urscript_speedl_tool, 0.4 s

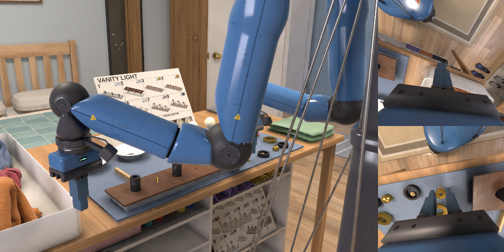R 212 470 1182, 0 100 0, -77 0 -64, 26. L -230 390 675, 0 100 0, -61 0 -79, 0. Base. Camera 1319, 0 31 95, 100 0 0

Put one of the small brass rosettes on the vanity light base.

speedl(in_tool([-0.017, 0.145, -0.108, 0.00, 0.00, 0.00]), a=5) # right
rq_move(253) # right
speedl(in_tool([0.000, 0.000, 0.000, 0.00, 0.00, 0.00]), a=5) # left
rq_move(255) # left
set_base([0.000, 0.000, 0.000])
